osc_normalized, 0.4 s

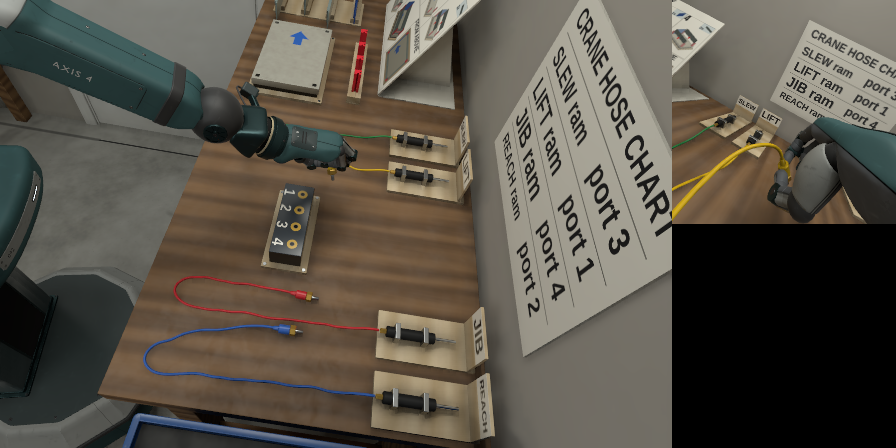R 718 55 95, 38 21 -90, 92 -22 33, 2, tips 18 34 106, 19 59 108, 7 44 64. Camera 614 -436 653, 15 55 -83, 99 -9 11

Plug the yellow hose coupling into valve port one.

[-0.124, -0.050, 0.000, 0.368, -0.003, -0.251, 1.00, 0.000, 0.000, 0.000, 0.000, 0.000, 0.000, 0.000, 0.000, 0.000]
